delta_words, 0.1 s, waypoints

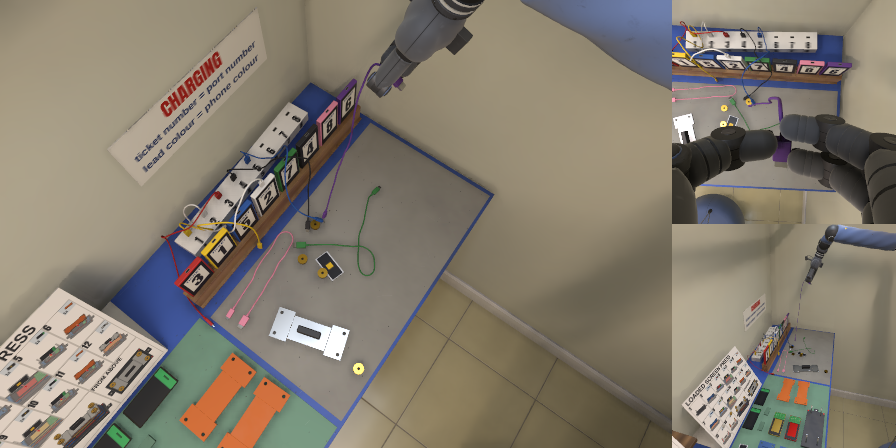R 89 545 458, -27 94 20, 59 0 81, 4, tips 0 -17 159, 15 6 161, -15 14 161. Base. Camera 1880, 1 94 35, 100 -1 0

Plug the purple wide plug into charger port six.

R left 10 down 51 away 10 tipnear 1 tipright 1 close 4t500503498i500497498m500496498 B500500499
